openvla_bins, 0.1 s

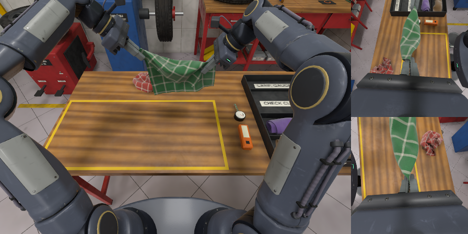R 108 -176 603, -53 41 74, 7 -85 52, 3. L -118 -210 557, 64 41 66, 0 85 -53, 2. Base. Head 0 52. Camera 617, 0 -61 -79

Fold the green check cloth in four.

129 123 128 127 134 122 10 128 128 135 129 130 128 0 128 128 128 128 128
